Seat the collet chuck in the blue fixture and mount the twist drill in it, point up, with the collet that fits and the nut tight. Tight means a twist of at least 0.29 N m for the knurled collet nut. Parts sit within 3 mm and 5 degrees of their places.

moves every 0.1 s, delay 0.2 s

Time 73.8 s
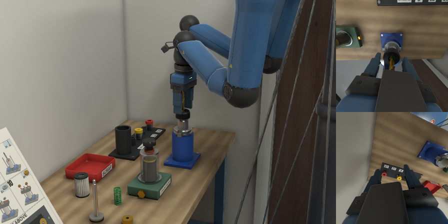C519 R517607655495600502515503401065e588575621 L512615598498600502552499586062e548577528

L501502500499496499500
L500501500500484500500
L500500500500471500500
L500499500500465500500
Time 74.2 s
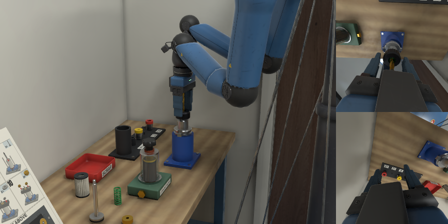C519 R517607655495600502515503401065e588575621 L512616598500600500545500589062e548576529

L500499500500463500500
L501500500500463500500
L501500500500466500500
L500500500500480500500
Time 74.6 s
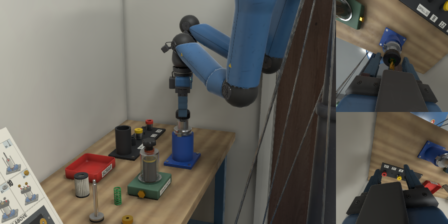C519 R517607655495600502515503401065e588575621 L512616598500600500492500600062e548576529

L500500499500493500500
hold
hold
L500499500500501500460
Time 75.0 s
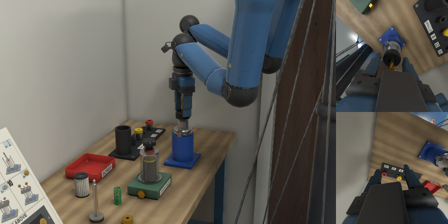C519 R517607655495600502515503401065e588575621 L512616598500600500467500594062e548576529

L500499500500501500460
L500500501500500500460
L500500500500500500460
L501500499500500500460
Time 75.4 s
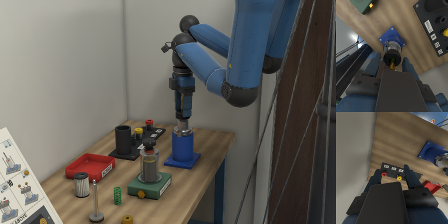C519 R517607655495600502515503401065e588575621 L512616598500600500468500595053e548576529

L501500499500500500490
L501500499500504500490
L501500500500522500490
L500500500500541500500
